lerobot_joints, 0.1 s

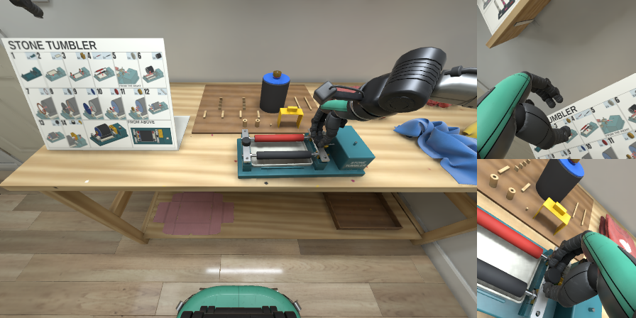R joints 133 69 -115 125 67 -65 63, 527 -219 82, 0 0 -100, 100 0 0, 23, tips 15 24 124, 24 63 125, 6 62 125, -10 40 66, -21 39 59. L joints 145 76 -94 114 64 -73 49, 574 335 353, 48 9 -87, -86 -15 -49, 38, tips 15 -20 125, 24 -73 125, 6 -73 125, -10 -40 66, -21 -39 59. Torso joints 143. Base. Head 0 34. Camera 200 0 375, 65 0 -76, 0 -100 0
{"right_j1.pos": 132.8, "right_j2.pos": 68.5, "right_j3.pos": -114.6, "right_j4.pos": 125.1, "right_j5.pos": 66.7, "right_j6.pos": -65.5, "right_j7.pos": 62.6, "right_grip.pos": 24, "right_thumb_x.pos": 15.3, "right_thumb_y.pos": 24.3, "right_thumb_z.pos": 124.3, "right_index_x.pos": 23.6, "right_index_y.pos": 63.5, "right_index_z.pos": 125.1, "right_middle_x.pos": 6.4, "right_middle_y.pos": 61.5, "right_middle_z.pos": 125.4, "right_ring_x.pos": -9.7, "right_ring_y.pos": 39.9, "right_ring_z.pos": 65.7, "right_little_x.pos": -21.1, "right_little_y.pos": 39.2, "right_little_z.pos": 59.3, "left_j1.pos": 145.3, "left_j2.pos": 75.6, "left_j3.pos": -94.2, "left_j4.pos": 114.1, "left_j5.pos": 63.7, "left_j6.pos": -73.0, "left_j7.pos": 49.0, "left_grip.pos": 40, "left_thumb_x.pos": 14.8, "left_thumb_y.pos": -20.3, "left_thumb_z.pos": 124.7, "left_index_x.pos": 23.7, "left_index_y.pos": -73.4, "left_index_z.pos": 125.1, "left_middle_x.pos": 6.2, "left_middle_y.pos": -73.3, "left_middle_z.pos": 125.3, "left_ring_x.pos": -9.5, "left_ring_y.pos": -40.2, "left_ring_z.pos": 66.4, "left_little_x.pos": -21.0, "left_little_y.pos": -38.8, "left_little_z.pos": 59.2, "t1.pos": 143.1, "forward.pos": 0.0, "left.pos": 0.0, "turn_left.pos": 0.0, "pan.pos": 0.1, "tilt.pos": 34.4}

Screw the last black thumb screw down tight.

{"right_j1.pos": 132.8, "right_j2.pos": 68.5, "right_j3.pos": -114.6, "right_j4.pos": 125.1, "right_j5.pos": 66.7, "right_j6.pos": -65.5, "right_j7.pos": 62.6, "right_grip.pos": 21, "right_thumb_x.pos": 15.4, "right_thumb_y.pos": 24.1, "right_thumb_z.pos": 124.2, "right_index_x.pos": 23.6, "right_index_y.pos": 59.5, "right_index_z.pos": 125.1, "right_middle_x.pos": 6.4, "right_middle_y.pos": 58.0, "right_middle_z.pos": 125.3, "right_ring_x.pos": -9.8, "right_ring_y.pos": 39.9, "right_ring_z.pos": 65.8, "right_little_x.pos": -20.8, "right_little_y.pos": 39.3, "right_little_z.pos": 59.4, "left_j1.pos": 145.3, "left_j2.pos": 75.6, "left_j3.pos": -94.2, "left_j4.pos": 114.1, "left_j5.pos": 63.7, "left_j6.pos": -73.0, "left_j7.pos": 49.0, "left_grip.pos": 39, "left_thumb_x.pos": 14.7, "left_thumb_y.pos": -20.4, "left_thumb_z.pos": 124.7, "left_index_x.pos": 23.7, "left_index_y.pos": -73.4, "left_index_z.pos": 125.1, "left_middle_x.pos": 6.2, "left_middle_y.pos": -73.6, "left_middle_z.pos": 125.3, "left_ring_x.pos": -9.6, "left_ring_y.pos": -40.3, "left_ring_z.pos": 66.4, "left_little_x.pos": -20.8, "left_little_y.pos": -38.8, "left_little_z.pos": 59.2, "t1.pos": 143.1, "forward.pos": 0.2, "left.pos": 0.0, "turn_left.pos": 0.0, "pan.pos": 0.0, "tilt.pos": 34.4}
